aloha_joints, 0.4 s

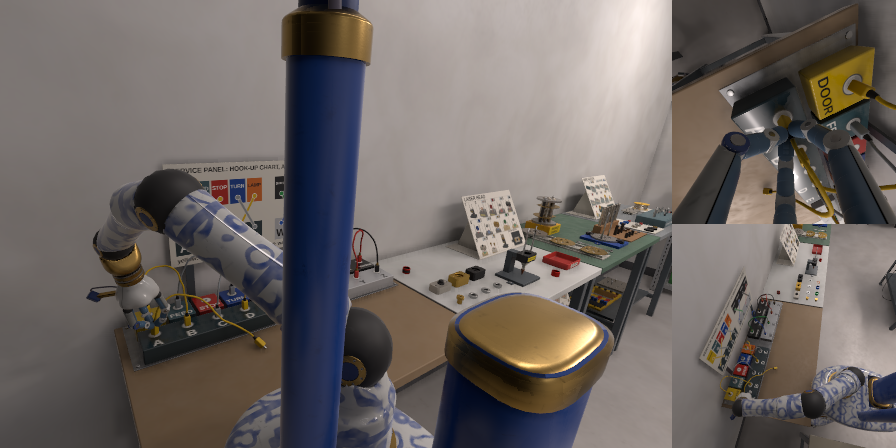R joints -44 52 -29 78 8 51 73, 605 189 83, 18 -23 -96, 58 -76 29, 4, tips 0 -4 144, 13 7 148, -9 8 146. Torso joints 578. Base. Camera -272 291 611, 76 -57 -30, -58 -81 6
[-0.764, 0.908, -0.511, 1.357, 0.141, 0.882, 1.273, 0.03, 0.000, -0.004, 0.144, 0.013, 0.007, 0.148, -0.009, 0.008, 0.146, 0.578, 0.000, 0.000, 0.000]

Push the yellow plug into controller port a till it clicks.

[-0.765, 0.909, -0.511, 1.354, 0.143, 0.884, 1.274, 0.00, 0.000, -0.004, 0.144, 0.002, 0.001, 0.143, -0.001, 0.001, 0.142, 0.577, 0.000, 0.000, 0.000]
